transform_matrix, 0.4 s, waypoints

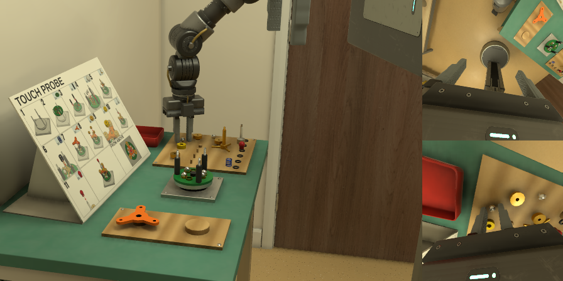R 410 -615 15, 0 0 -100, -98 -18 0, 25. L 365 127 452, 0 0 -100, 0 -100 0, 110. Camera 638 967 592, -18 -92 -34, -98 18 3
right matrix: 0.183 -0.983 0.001 0.410 -0.983 -0.183 0.003 -0.615 -0.003 -0.002 -1.000 0.015; gripper: 0.025
left matrix: 1.000 0.001 0.000 0.365 0.001 -1.000 0.000 0.127 0.000 0.000 -1.000 0.452; gripper: 0.110

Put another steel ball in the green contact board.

right matrix: 0.183 -0.983 0.001 0.410 -0.983 -0.183 0.003 -0.615 -0.003 -0.001 -1.000 0.016; gripper: 0.008
left matrix: 1.000 0.003 0.000 0.365 0.003 -1.000 0.000 0.128 0.000 0.000 -1.000 0.452
